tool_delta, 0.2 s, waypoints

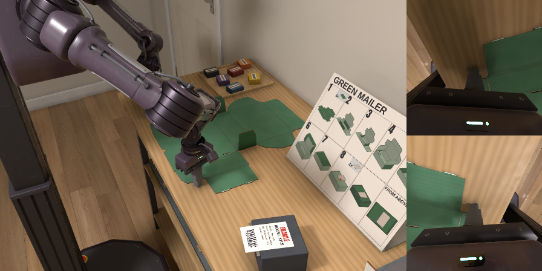R -69 845 916, 1 100 -3, -73 -1 -68, 0. L -235 846 1306, -2 100 3, 100 1 4, 0. Base. Camera 860, -4 59 81, 100 6 0

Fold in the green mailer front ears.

R491497504500500501500 L492503503500500499501 B501500500
